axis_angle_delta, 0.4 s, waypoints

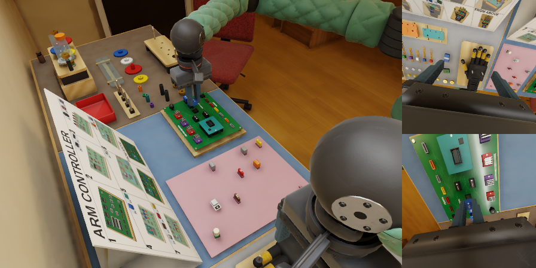R 698 -443 66, 0 0 -100, 100 4 0, 14. L 806 147 233, 0 0 -100, 0 -100 0, 110. Camera 975 213 628, -29 -65 -71, -89 46 -6

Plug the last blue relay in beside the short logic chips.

right position: -0.1 0.0 -1.9; rotation: 0.73 -0.30 -0.62 0.2; gripper: 0.8
left position: 0.0 0.0 0.0
